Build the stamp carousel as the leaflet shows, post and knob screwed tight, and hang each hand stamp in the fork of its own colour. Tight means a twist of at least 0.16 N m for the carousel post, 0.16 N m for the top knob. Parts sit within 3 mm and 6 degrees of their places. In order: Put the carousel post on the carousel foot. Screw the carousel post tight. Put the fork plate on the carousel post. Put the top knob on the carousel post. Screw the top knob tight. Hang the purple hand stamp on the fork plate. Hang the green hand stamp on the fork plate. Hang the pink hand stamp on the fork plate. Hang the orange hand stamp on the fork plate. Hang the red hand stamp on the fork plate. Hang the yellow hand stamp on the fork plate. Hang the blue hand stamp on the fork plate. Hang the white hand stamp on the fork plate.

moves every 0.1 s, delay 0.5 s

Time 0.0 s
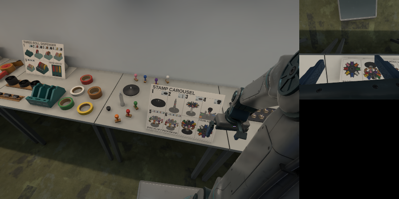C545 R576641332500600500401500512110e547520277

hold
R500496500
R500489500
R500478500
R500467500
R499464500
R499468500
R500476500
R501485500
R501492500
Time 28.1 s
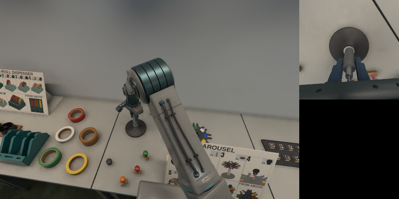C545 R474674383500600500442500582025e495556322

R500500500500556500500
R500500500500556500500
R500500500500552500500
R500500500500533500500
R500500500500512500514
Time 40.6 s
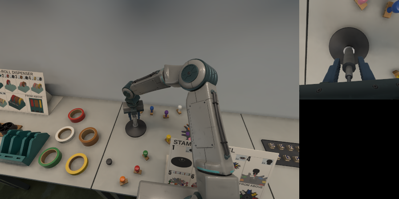C545 R474675383500600500598500521038e535567342

hold
hold
hold
R500500500500504500500
R500500500500522500500
R500500500500542500500
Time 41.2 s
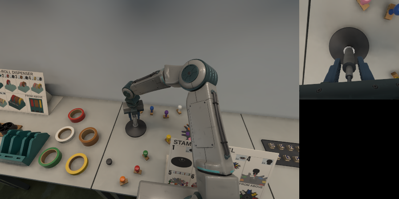C545 R474675383500600500598500522025e535567342

R500500500500552500500
R500500500500554500500
R500500500500554500500
R500500500500554500500
R500500500500554500500
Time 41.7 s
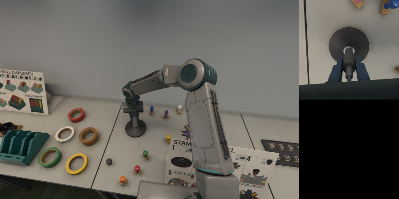C545 R474675383500600500600500491025e533565341

R500500500500554500500
R500500500500554500500
R500500500500554500500
R500500500500555500500
R500500500500555500500
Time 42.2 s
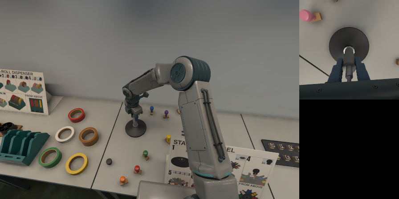C545 R474675383500600500547500412025e524560337

R500500500500554499500e485497493
R500500500500554500500e485498493
R500500500500554500500
R500500500500554500500
R500500500500554500500
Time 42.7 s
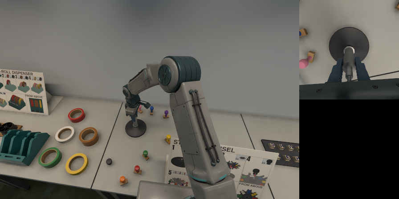C545 R474675383500600500452500412025e515557332

R500500500500554500500
R500500500500554500500
R500500500500554500500
R500500500500554500500
R500500500500554500500
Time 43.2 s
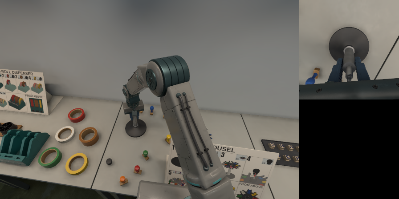C545 R474675383500600500400500492025e506555328

R500500500500554500500
R501500500500554500500
R501500500500554500500
R501500500500552500500
R501500500500544500500
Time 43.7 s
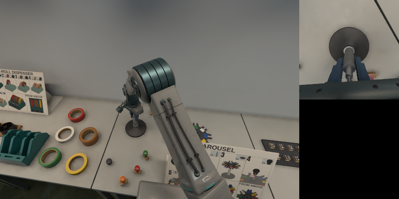C545 R474675383500600500438500579025e497556323

R501500500500535500500
R501500500500531500500
R500500500500528500500
R500500500500518500500
hold
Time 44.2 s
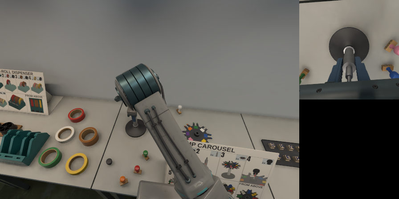C545 R475675383500600500526500597025e488558319

R500500500500502500500
hold
R501500500500501500525
hold
hold
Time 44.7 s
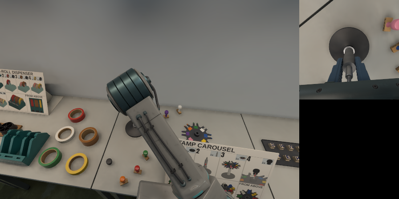C545 R474675383500600500560500580025e485559317

hold
hold
hold
R500490500
R500479500
R500469500500499500500
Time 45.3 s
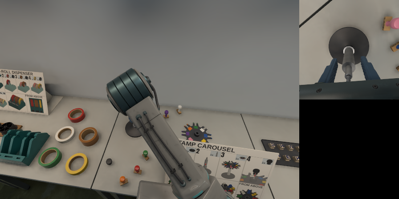C545 R475675383500600500561500580050e485559317

R500466499500498500500
R501466499500497500500
R506472499500495500508
R519485498500489500500
R535499496499483500500
R546511494499480500500
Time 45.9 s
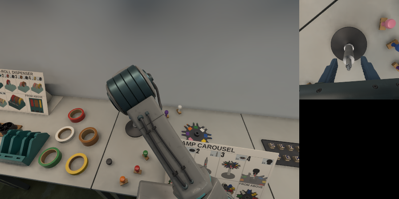C545 R475664383500600500560500580050e487553313

R551516494500479500500
R553519493500478500500
R554519493500478500500
R555519493500478500500
R555518493500477500500
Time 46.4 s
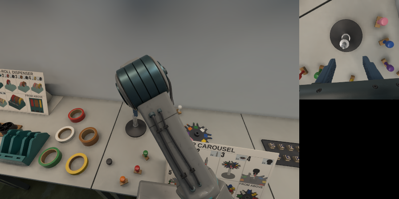C545 R490659381499600500536500593058e496546312

R554518493500477500500
R554519493500477500500
R554520493500477500500
R554520494500477500500
R554519494500477500500
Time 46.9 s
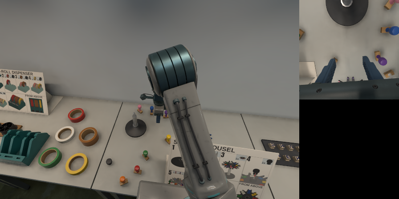C545 R516668378499600500500500600058e512544319

R554519494500478499500
R554519494500480500500
R552519494500482500500
R547520495500485500500
R539520495500489500500
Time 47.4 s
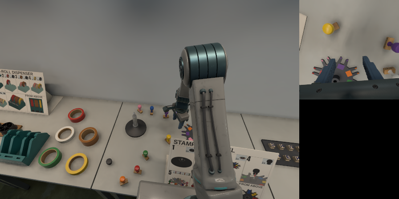C545 R544679374499600500459500591058e533547327

R525518497501494500500
R513513498501497500500
R504507499
hold
hold
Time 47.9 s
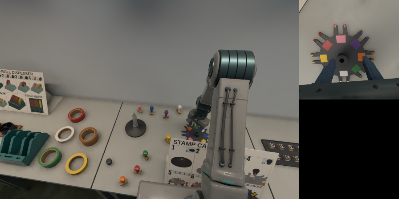C545 R571690371499600500433500574058e554553331

hold
R499501500
R499503499
R498505498
R498506498
R498506498
R498505499
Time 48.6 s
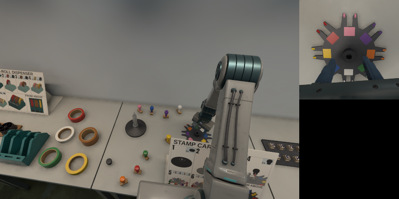C545 R573693371499600500432499573058e557556333

R499505499
R499505499
R500506499
R500506500
R500506500
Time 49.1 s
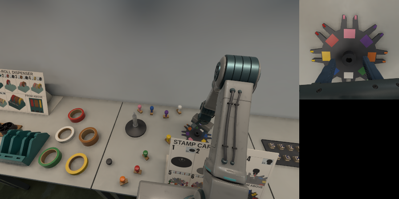C545 R572695370500600500432500573058e557558334

hold
hold
hold
R500500500500500500460
R500500500500500500460
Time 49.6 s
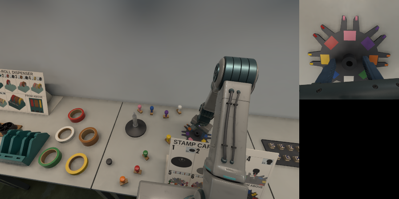C545 R571699370499600500432500573058e558560335

R500500500500500500460
R500500500500500500469
hold
hold
hold
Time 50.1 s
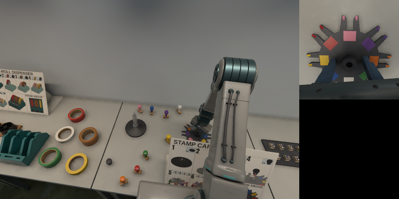C545 R571699370499600500432500573031e558560336

hold
R501490500
R499479500500499500500
R489471501500495500500
R476468501499490500500
R464469504500484499500
R456471505500480500500
R451473506500477500500
R450474507500475500500
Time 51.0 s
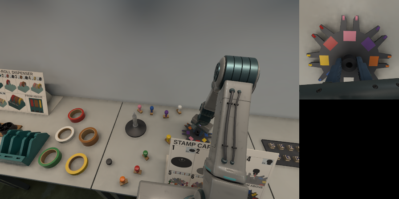C545 R571693370499600500431499572031e555555332

R449474506500474500500
R449473505500474500500
R449474505500474500500
R449474506500474500500
R450475507500473500500
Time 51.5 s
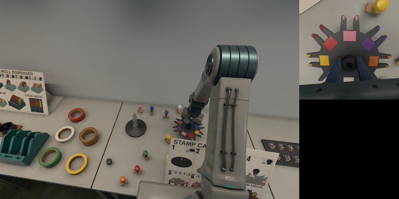C545 R550678372500600500411500545031e542544325

R450475507500473500500
R449476507500474500500
R448477507500474501500
R447480507500474501500
R446483508500475500500
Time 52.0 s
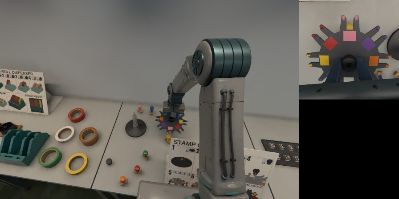C545 R523664375500600500400500499031e532539318

R445488509500478500500
R448493509500482500500
R460501507500487500500
R473509505500492501500
R487513502500496501500
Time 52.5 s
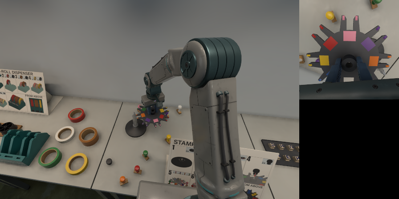C545 R495653379500600500412500452031e524539318

R497512501
R501507500
hold
hold
hold
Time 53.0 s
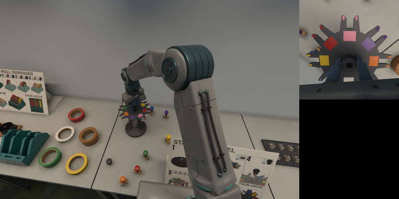C545 R474654383500600500428500431031e517546323

R500500499
R500502499
R500503499
R500505499
R500505500
R500505500e502503504
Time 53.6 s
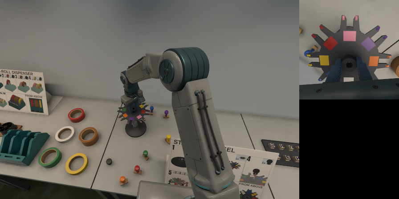C545 R474656383500600500428500431031e517547324

R500504500
R501504500
R500504500
R500505500
R500505500
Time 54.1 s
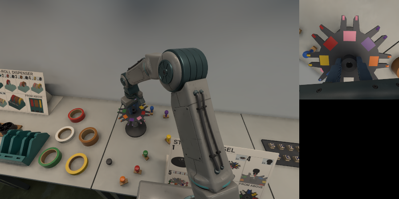C545 R474658383500600500428500431031e517548325

R500505500
R500505500
R500505499
R500505499
R500505500
